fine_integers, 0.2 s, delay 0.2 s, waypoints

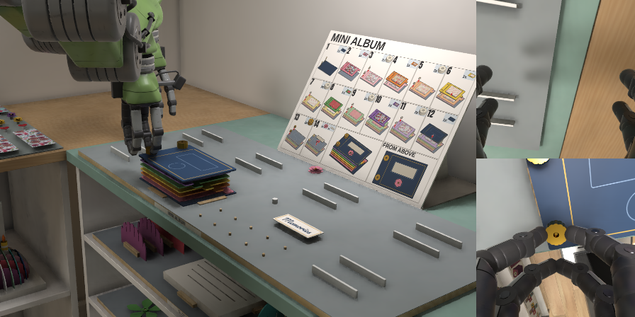R 349 178 880, 0 0 -100, -19 -98 0, 14, tips 18 -14 146, 18 16 146, -18 5 145, -18 -5 145. L 503 435 887, 0 0 -100, -12 99 0, 122, tips 18 69 147, 18 -69 147, -18 -69 147, -18 69 147. Base. Camera -225 -936 1277, 55 77 -32, 81 -58 1
34939,17794,87987,-31267,2967,1,1449,1806,-1422,14608,1842,1627,14565,-1842,536,14528,-1842,-486,14543,50314,43468,88742,-1840,31343,-17,12151,1841,6894,14671,1842,-6857,14699,-1842,-6889,14710,-1842,6926,14651,0,0,0

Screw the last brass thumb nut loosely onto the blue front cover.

35909,19026,87917,-26857,16348,5,49,1820,131,13902,1842,-685,13505,-1842,-1573,13348,-1842,1629,13356,50299,43422,88692,-1839,31346,-13,12089,1841,6925,14637,1842,-6745,14709,-1842,-6884,14716,-1842,6850,14656,3,21,4
